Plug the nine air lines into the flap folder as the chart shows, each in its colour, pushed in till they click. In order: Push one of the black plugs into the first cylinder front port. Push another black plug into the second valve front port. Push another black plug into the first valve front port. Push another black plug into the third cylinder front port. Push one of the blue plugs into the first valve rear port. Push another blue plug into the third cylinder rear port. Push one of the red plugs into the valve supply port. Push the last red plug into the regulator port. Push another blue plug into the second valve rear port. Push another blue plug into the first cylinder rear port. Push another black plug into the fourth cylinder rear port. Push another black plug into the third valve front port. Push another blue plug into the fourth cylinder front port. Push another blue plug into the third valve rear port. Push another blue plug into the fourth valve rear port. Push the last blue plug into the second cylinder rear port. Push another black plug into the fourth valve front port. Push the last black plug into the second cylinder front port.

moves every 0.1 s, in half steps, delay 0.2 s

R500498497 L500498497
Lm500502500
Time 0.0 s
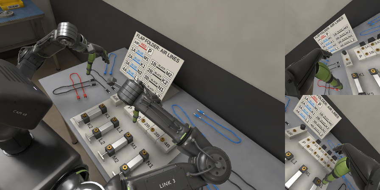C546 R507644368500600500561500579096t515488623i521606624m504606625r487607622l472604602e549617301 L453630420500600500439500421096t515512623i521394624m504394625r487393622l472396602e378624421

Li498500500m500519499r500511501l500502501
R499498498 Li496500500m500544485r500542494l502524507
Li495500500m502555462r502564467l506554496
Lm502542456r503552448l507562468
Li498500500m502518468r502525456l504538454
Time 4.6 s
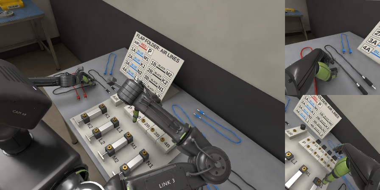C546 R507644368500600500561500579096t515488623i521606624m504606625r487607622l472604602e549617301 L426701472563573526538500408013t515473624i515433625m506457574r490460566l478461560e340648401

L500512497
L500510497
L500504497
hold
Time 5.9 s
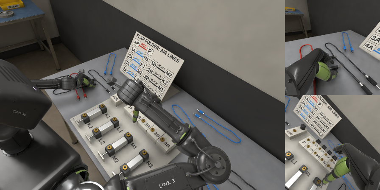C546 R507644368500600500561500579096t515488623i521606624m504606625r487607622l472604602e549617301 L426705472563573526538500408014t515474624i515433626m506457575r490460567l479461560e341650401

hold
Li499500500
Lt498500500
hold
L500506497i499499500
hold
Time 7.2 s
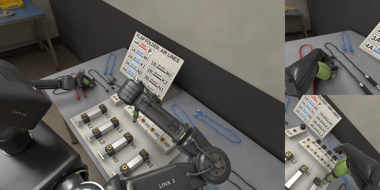C546 R507644368500600500561500579096t515488623i521606624m504606625r487607622l472604602e549617301 L426705473563573526538500408009t516471624i515437626m506457575r490460567l479461560e341651401

Lt499495500i501506500
Lt499499499i500502499
Lt500488496i502513495m500500498r500500498l500499499
Lt501476490i504524489m500500497r500500497l500500497
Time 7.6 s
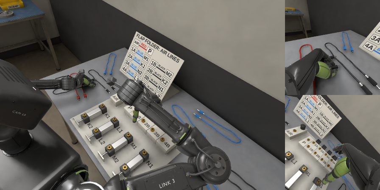C546 R507644368500600500561500579096t515488623i521606624m504606625r487607622l472604602e549617301 L426705472563573526538500408003t516467625i516441626m506457575r490460567l479461560e341651401

Lt503468485i506530484m500500497
L499496498m500500497r500500497l501500497
L499490498t502472488i504527486m500500497r500500497l501499497
L500484497t501480493i503520492m500500497r500500497
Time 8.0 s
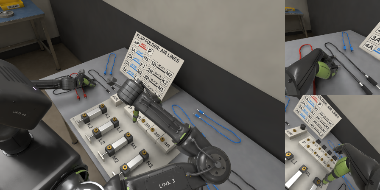C546 R507644368500600500561500579096t515488623i521606624m504606625r487607622l472604602e549617301 L426705472563573526538500408000t516466624i517444625m506457572r490460564l479461557e341651401

L500478497t501486496i502514495m500500497r500500497l500500498
L502476496m500500497r500500497l500500498e497484505
L502464490m500500497l500500498
L501454486m500500497r500499497l500499498
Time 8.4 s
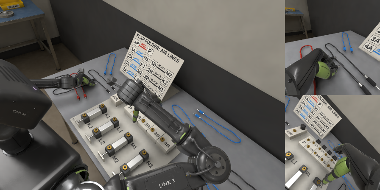C546 R507644368500600500561500579096t515488623i521606624m504606625r487607622l472604602e549617301 L426703472563573526538500408001t515466624i516443626m506456569r490460561l479460554e340650401

L503448482
L503448482t501485495m500499497l500499499
L502466487
Lr500499499l500499499
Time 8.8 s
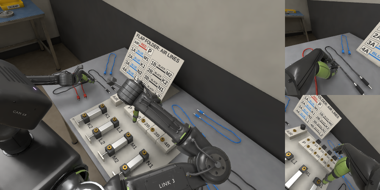C546 R507644368500600500561500579096t515488623i521606624m504606625r487607622l472604602e549617301 L426695470563573526539500408002t515466624i516443626m507456565r490460557l479460552e338645401

hold
hold
Lr499498499
hold
hold
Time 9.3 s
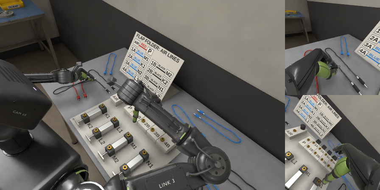C546 R507644368500600500561500579096t515488623i521606624m504606625r487607622l472604602e549617301 L427691469563573526538500408002t515466624i516443626m507455563r490459556l478458551e338643401

L508486493510512505500
L516474488518524508500
L519468486521528509500
L519468486521528509500
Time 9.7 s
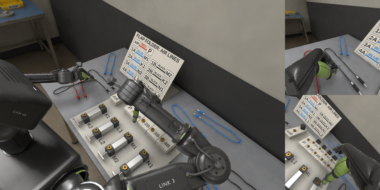C546 R507644368500600500561500579096t515488623i521606624m504606625r487607622l472604602e549617301 L427690469563573526535503406002t515466624i516443626m507455563r490457556l478458551e337642401

L518470484521528509500
L518472482521528509500
L518474482522528510500
L517474480522526510500
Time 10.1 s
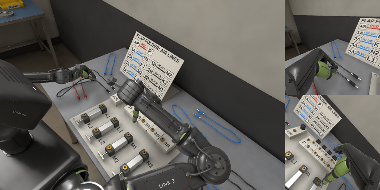C546 R507644368500600500561500579096t515488623i521606624m504606625r487607622l472604602e549617301 L431684466563574524514519403002t515466624i516443626m507455563r490457556l478458551e335640400

L516476478521526509500
L516476476522526510500
L515478474522526510500
L516478473522526510500
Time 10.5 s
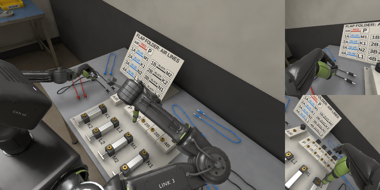C546 R507644368500600500561500579096t515488623i521606624m504606625r487607622l472604602e549617301 L435679462563575523492535407002t515466624i516443626m507455563r490457556l478458551e334637399

L515480471522526510500
L512482471522526510500
L512482471522526510500
L511482470522526510500
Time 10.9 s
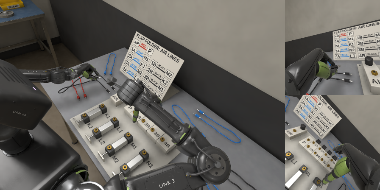C546 R507644368500600500561500579096t515488623i521606624m504606625r487607622l472604602e549617301 L438675457561576523471548417002t515466624i516443626m507455563r490457556l478458551e332635399

L509484468522526510500
L509486468522526510500
L508486467523526512500
L508488467523526512500
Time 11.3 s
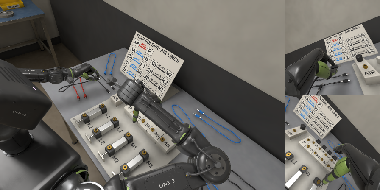C546 R507644368500600500561500579096t515488623i521606624m504606625r487607622l472604602e549617301 L441672450559577524452558434002t516466624i516443626m507455563r490457556l478458551e331632398

L507488465522526510500
L505490466522524510500
L504490465523524509500
L503492463523526509500
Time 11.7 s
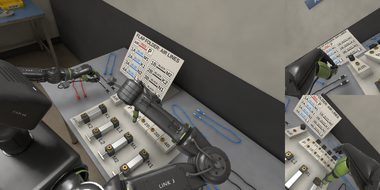C546 R507644368500600500561500579096t515488623i521606624m504606625r487607622l472604602e549617301 L442669444558577526436563455002t516466624i516443626m507455563r490457556l478458551e329630397

L503494463522526510500
L501494465522524510500
L501496473518518508500
L500498482511512504500
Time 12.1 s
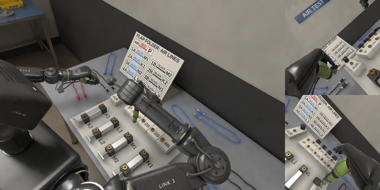C546 R507644368500600500561500579096t515488623i521606624m504606625r487607622l472604602e549617301 L443668437557577529425563479002t516466624i516443626m507455563r490457556l478458551e328627395

L500498484508510503500
L500498484508510503500
L500498484507510502500
Re501500502 L498496483508510503500
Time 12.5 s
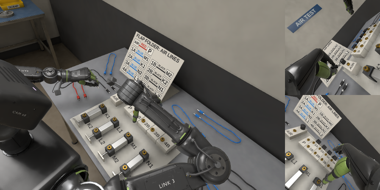C546 R507644368500600500561500579096t515488623i521606624m504606625r487607622l472604602e549617301 L443668432556577531421561494002t516466624i516443626m507455563r490457556l478458551e327626395

L497496479512514505500e499488498
L498494476515518505500e500482500
L496504471517520507500e500486500
L495502467521522509500
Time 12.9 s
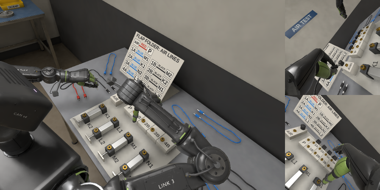C546 R507643368500600500561500579096t515488623i521606624m504606625r487607622l472604602e549617301 L443667429557576531419558505002t516466624i516443626m507455563r490457556l478458551e327625394

L494502463523526509500
L491502462523526509500e481584469
L489502462523526509500e480598464
L486504454529534512500
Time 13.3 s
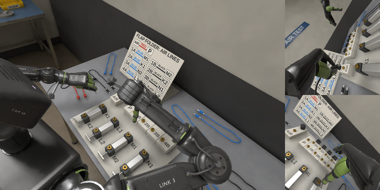C546 R507644368500600500561500579096t515488623i521606624m504606625r487607622l472604602e549616301 L442669423558575533419551527002t516466624i516443626m507455563r490457556l478458551e326622394

L482508439539546514500e476602457
L484508453528534511500t500483494i503516494e478618459
L481510453528536511500t500484494i503515494e476632454
L475514440536548514500t500485495e476580466
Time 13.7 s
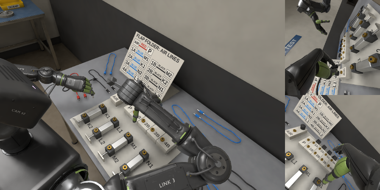C546 R507644368500600500561500579096t515488623i521606624m504606625r487607622l472604602e549616301 L440669416559573534422541547002t516466624i516443626m507455563r490457556l478458551e326619393

L470506425543558516500e477558470
L470518413547566518500t500482494i502518493
L470534407550572521500t501483494i502517493
L466530405552574521500t500485495i502514495e487544482
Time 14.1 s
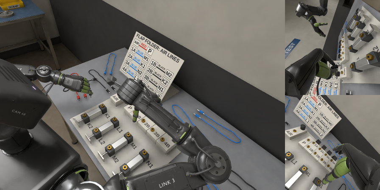C546 R507643368500600500561500579096t515488623i521606624m504606625r487607622l472604602e549616301 L437668415560572535424537554002t516466624i517443626m507455563r490457556l478458551e324620390

L463532408550574521500t501485495
L465534422545568519500t501482494i503518493
L471532448530548514500t502479492i504521491
L489526481510518505500t502476490i505524489
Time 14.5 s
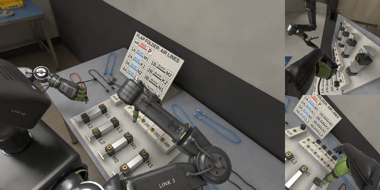C546 R507644368500600500561500579096t515488623i521606624m504606625r487607622l472604602e549616301 L433672405563571531441518579002t515466624i516443626m507455563r490457556l478458551e321625387

L499528496i504523490
L502528499t500483494i503518493m500499499
L502524499t500485495i503517494e500628463
Lt500486495i502516493e496628459
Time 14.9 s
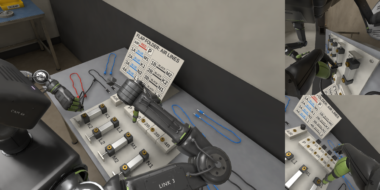C546 R507644368500600500561500579096t515488623i521606624m504606625r487607622l472604602e549616301 L430679398566570527459504591001t516465624i516443626m507455563r490457556l478458551e321627387

L500506497i503516494e495628457
Le496628459
Li503515494e496628459
Le496628459
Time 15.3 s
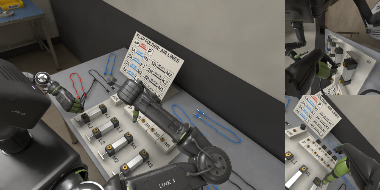C546 R507644368500600500561500579096t515488623i521606624m504606625r487607622l472604602e549616301 L430681398566571527459504591002t515466624i516443626m507454562r490457556l478458551e322626388

Le496628459
Le496628459
Le496628459
Le496628459
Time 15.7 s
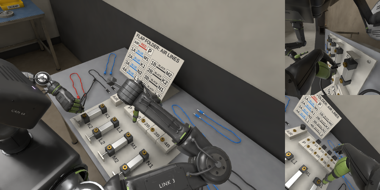C546 R507644368500600500561500579096t515488623i521606624m504606625r487607622l472604602e549616301 L430681398566570527459504591002t515466624i517443626m507454562r490457556l478458551e322626388

hold
hold
Lt502486495
hold
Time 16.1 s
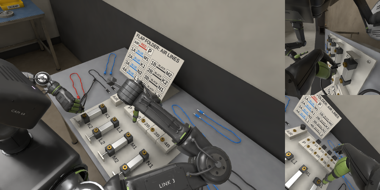C546 R507644368500600500561500579096t515488623i521606624m504606625r487607622l472604602e549616301 L430682398566570527459504591002t515466624i517443626m507454562r490457556l478458551e322626388

hold
hold
hold
hold
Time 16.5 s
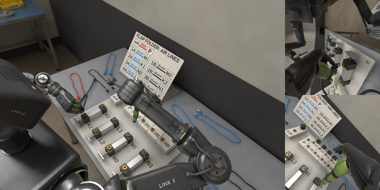C546 R507644368500600500561500579096t515488623i521606624m504606625r487607622l472604602e549616301 L430682398566570527459504591003t515466624i517443625m507454562r490457556l478458551e322626388

hold
hold
hold
hold
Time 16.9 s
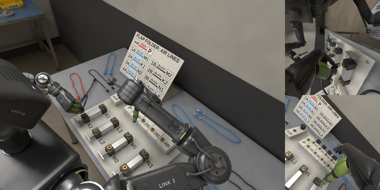C546 R507644368500600500561500579096t515488623i521606624m504606625r487607622l472604602e549616301 L430682398566570527459504591003t515466624i517443625m507454562r490457556l478458551e322626388

hold
Lt502485495i501514495
hold
hold
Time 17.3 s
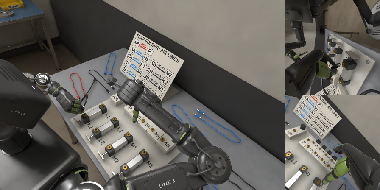C546 R507644368500600500561500579096t515488623i521606624m504606625r487607622l472604602e549616301 L430682398566570527459504591003t515466624i517443625m507454562r490457556l478458551e322626388

hold
hold
hold
hold
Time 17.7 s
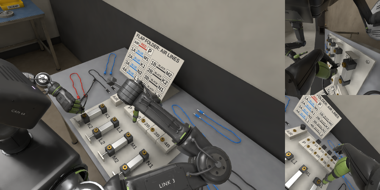C546 R507644368500600500561500579096t515488623i521606624m504606625r487607622l472604602e549616301 L430682398566570527459504591003t516466624i516443626m507454562r490457556l478458551e322626388

hold
hold
hold
hold
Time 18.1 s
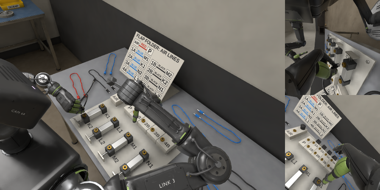C546 R507644368500600500561500579096t515488623i521606624m504606625r487607622l472604602e549616301 L430682398566570527459504591003t517466624i516443626m507454562r490457556l478458551e322626388

hold
hold
hold
hold
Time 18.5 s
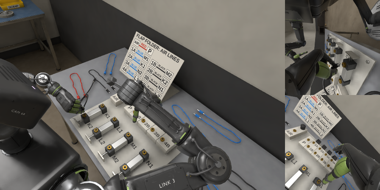C546 R507644368500600500561500579096t515488623i521606624m504606625r487607622l472604602e549616301 L430682398566570527459504591002t517466624i516443626m507454562r490457556l478458551e322626388

hold
hold
Lt500486495i503515494m500500501
hold
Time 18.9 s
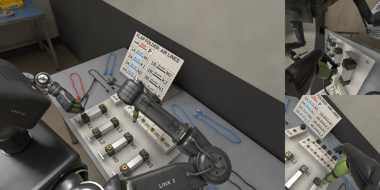C546 R507644368500600500561500579096t515488623i521606624m504606625r487607622l472604602e549616301 L430682398566570527459504591002t517466624i516443626m507454562r490457556l478458551e322626388

hold
hold
hold
hold
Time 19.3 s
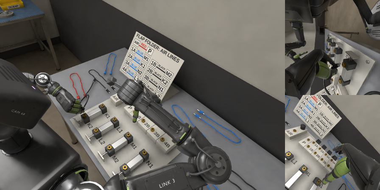C546 R507644368500600500561500579096t515488623i521606624m504606625r487607622l472604602e549616301 L430682398566570527459504591002t517466624i517443625m507454563r490457556l478458551e322626388

hold
hold
hold
hold
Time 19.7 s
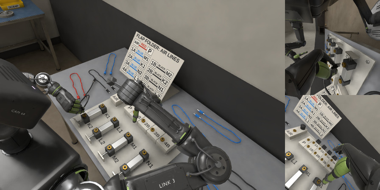C546 R507644368500600500561500579096t515488623i521606624m504606625r487607622l472604602e549616301 L430682398566570527459504591002t517466624i517443625m507454563r490457556l478458551e322626388

hold
hold
hold
hold
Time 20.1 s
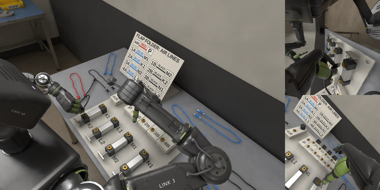C546 R507644368500600500561500579096t515488623i521606624m504606625r487607622l472604602e549616301 L430682398566570527459504591002t517466624i517443625m507454563r490457556l478458551e322626388

hold
hold
hold
hold
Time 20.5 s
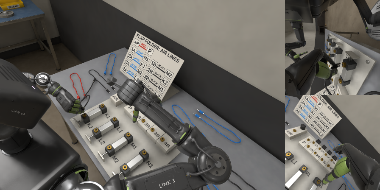C546 R507644368500600500561500579096t515488623i521606624m504606625r487607622l472604602e549616301 L430682398566570527459504591002t517466624i517443625m507454563r490457556l478458551e322626388

hold
hold
hold
hold
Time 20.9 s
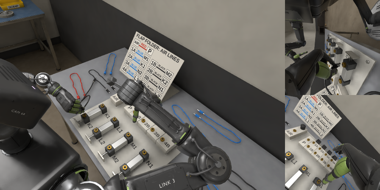C546 R507644368500600500561500579096t515488623i521606624m504606625r487607622l472604602e549616301 L430682398566570527459504591002t516466624i517443625m507454563r490457556l478458551e322626388

hold
hold
Lt499486496
hold
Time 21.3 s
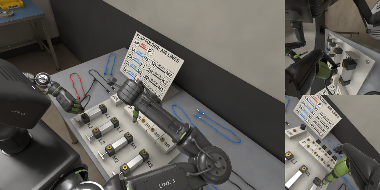C546 R507644368500600500561500579096t515488623i521606624m504606625r487607622l472604602e549616301 L430682398566570527459504591002t516466624i517443625m507454563r490457556l478458551e322626388

hold
hold
hold
hold
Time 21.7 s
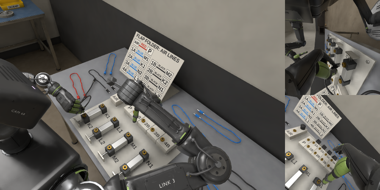C546 R507644368500600500561500579096t515488623i521606624m504606625r487607622l472604602e549616301 L430682398566570527459504591003t515466624i517443625m507454563r490457556l478458551e322626388

Lt502485495
hold
hold
hold
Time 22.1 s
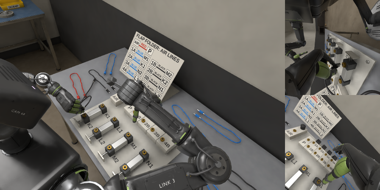C546 R507644368500600500561500579096t515488623i521606624m504606625r487607622l472604602e549616301 L430682398566570527459504591003t515466624i517443625m507454563r490457556l478458551e322626388

hold
hold
hold
hold
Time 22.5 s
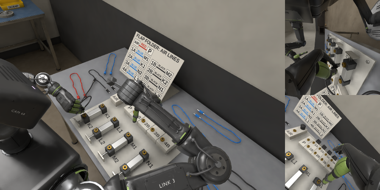C546 R507644368500600500561500579096t515488623i521606624m504606625r487607622l472604602e549616301 L430682398566570527459504591003t516466624i517443625m507454563r490457556l478458551e322626388

hold
hold
hold
hold
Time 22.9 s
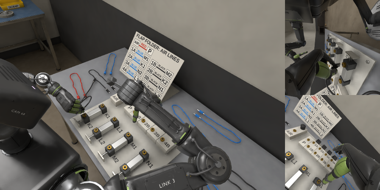C546 R507644368500600500561500579096t515488623i521606624m504606625r487607622l472604602e549616301 L430682398566570527459504591003t516466624i517443625m507454563r490457556l478458551e322626388

hold
hold
hold
hold
